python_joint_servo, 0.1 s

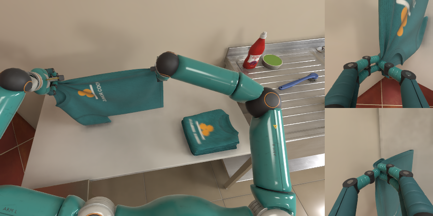R joints 144 37 -77 80 75 -82 -113, 632 70 312, 70 12 -71, -70 -12 -71, 0, tips 0 -6 142, 12 5 144, -12 7 145. L joints 140 112 -83 102 86 -75 32, 560 486 312, 70 12 -71, -69 -12 -71, 0, tips 0 7 143, 12 -7 144, -12 -6 144. Torso joints 354. Base. Camera 34 57 842, 60 0 -80, 1 -100 0
right.servo_j([2.515, 0.649, -1.340, 1.395, 1.305, -1.427, -1.979])
right.gripper.move(0.000)
right.move_thumb(0.000, -0.006, 0.142)
right.move_index(0.012, 0.005, 0.144)
right.move_middle(-0.012, 0.007, 0.145)
left.servo_j([2.449, 1.958, -1.456, 1.787, 1.509, -1.303, 0.553])
left.gripper.move(0.000)
left.move_thumb(0.000, 0.007, 0.143)
left.move_index(0.012, -0.007, 0.144)
left.move_middle(-0.012, -0.006, 0.144)
torso.move(0.354)
base.move(0.000, 0.000, 0.000)

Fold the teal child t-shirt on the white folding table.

right.servo_j([2.510, 0.590, -1.342, 1.221, 1.267, -1.368, -2.085])
right.move_thumb(0.000, 0.013, 0.131)
right.move_index(0.012, -0.010, 0.136)
right.move_middle(-0.012, -0.010, 0.137)
left.servo_j([2.422, 1.867, -1.447, 1.655, 1.490, -1.253, 0.516])
left.move_thumb(0.000, -0.012, 0.131)
left.move_index(0.012, 0.009, 0.137)
left.move_middle(-0.012, 0.009, 0.137)
